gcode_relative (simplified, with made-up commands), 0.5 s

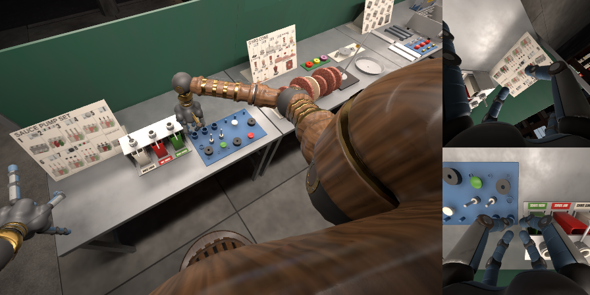R 685 -182 989, 0 0 -100, 68 74 0, 26, tips 0 -23 179, 23 0 179, 0 23 179, -22 0 179. L 570 439 1082, 75 2 -66, -3 100 0, 57, tips 0 39 179, 146 0 158, 0 -38 179, -145 0 158. Base. Camera 96 -31 1772, 45 -25 -86, -48 -88 0

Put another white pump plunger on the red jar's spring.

T1 G91 G1 X-19.4 Y-84.5 Z-46.8 A0.0 B0.0 C0.0 S25.9
T2 G91 G1 X-0.2 Y-0.5 Z0.3 A0.0 B0.0 C0.0 S57.7
